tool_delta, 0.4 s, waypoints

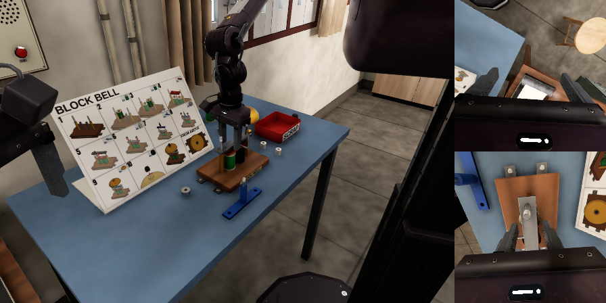R 7 453 727, 0 100 0, -75 0 66, 43. L -220 225 205, 0 100 0, -29 0 -96, 110. Base. Camera 1382, 0 56 83, 100 0 0

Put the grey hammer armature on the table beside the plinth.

R500500500500500500473 L500500500500500500500 B500500500
